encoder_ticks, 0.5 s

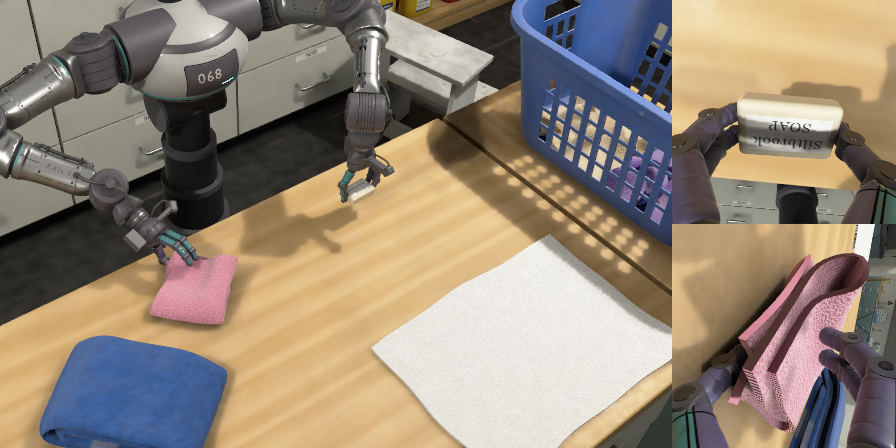R joints 105 80 52 126 -164 -26 74, 379 -228 30, 80 31 -51, 48 18 86, 40, tips 0 -25 96, 8 25 97, -8 26 97. L joints 114 14 51 67 -54 -73 133, 423 102 57, 0 0 -100, 6 -100 0, 50, tips 0 33 96, 8 -28 97, -8 -28 97. Torso joints 298. Camera 1234 -649 1076, -53 46 -71, 61 79 5
3241,2954,2637,3485,183,1748,2886,40,0,-25,96,8,25,97,-8,26,97,3344,2205,2633,2809,1428,1222,3559,50,0,33,96,8,-28,97,-8,-28,97,298

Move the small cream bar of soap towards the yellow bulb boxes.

3237,2954,2636,3483,179,1749,2890,51,0,-37,96,8,25,97,-8,26,96,3271,2048,2652,2686,1442,1229,3469,35,0,11,93,8,-11,94,-8,-11,94,298
